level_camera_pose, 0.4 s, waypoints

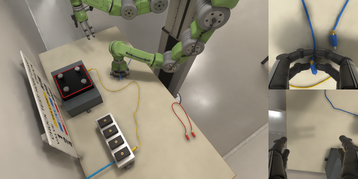R -311 709 860, 0 100 0, 65 0 -76, 126, tips 18 -74 147, 18 74 147, -18 74 147, -18 -74 147. L -82 886 631, 0 100 1, 100 0 1, 0, tips 18 9 131, 18 -5 131, -18 -14 130, -18 13 130. Base. Camera 895, 1 86 51, 100 -1 0
R422677465500600500565500424126t500500500i500500500m500500500r500500500 L480722408500600501600500501000t500500500i500500500m500500500r500500500 B500500500

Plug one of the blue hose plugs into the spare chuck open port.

L480719408500600501600500501000t500497498i500507497m500504498r500497498 B500499500
